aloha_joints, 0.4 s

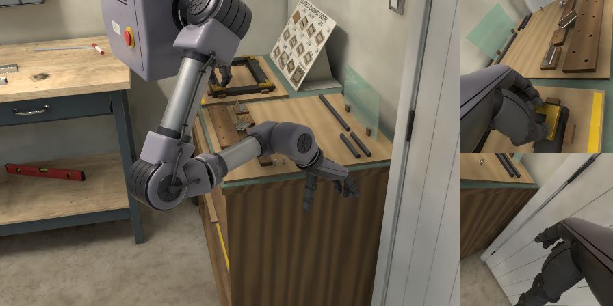R joints -42 14 136 0 -58 8, 257 -318 93, -1 -10 -100, 100 5 -2, 96, tips 15 -12 123, 26 105 124, 5 106 125, -16 106 122, -40 102 103. L joints 19 45 60 79 -85 -89, 437 536 65, 0 0 -100, -41 91 0, 28, tips 15 -25 124, 22 -68 125, 5 -68 125, -11 -40 66, -27 -38 60. Torso joints 598. Base. Camera -446 -1110 843, 42 75 -51, 86 -51 -4
[0.323, 0.780, 1.053, 1.381, -1.486, -1.559, 0.29, 0.015, -0.025, 0.124, 0.022, -0.068, 0.125, 0.005, -0.068, 0.125, -0.011, -0.040, 0.066, -0.027, -0.038, 0.060, -0.734, 0.248, 2.375, 0.001, -1.011, 0.145, 1.00, 0.015, -0.012, 0.123, 0.026, 0.105, 0.124, 0.005, 0.106, 0.125, -0.016, 0.106, 0.122, -0.040, 0.102, 0.103, 0.598, 0.000, 0.000, 0.000]

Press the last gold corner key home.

[0.335, 0.761, 1.011, 1.361, -1.478, -1.589, 0.30, 0.015, -0.025, 0.124, 0.023, -0.069, 0.125, 0.005, -0.068, 0.125, -0.011, -0.040, 0.066, -0.027, -0.038, 0.060, -0.737, 0.252, 2.376, 0.002, -1.010, 0.149, 1.00, 0.015, -0.012, 0.123, 0.026, 0.105, 0.124, 0.005, 0.106, 0.125, -0.016, 0.106, 0.122, -0.040, 0.102, 0.103, 0.598, 0.000, 0.000, 0.000]
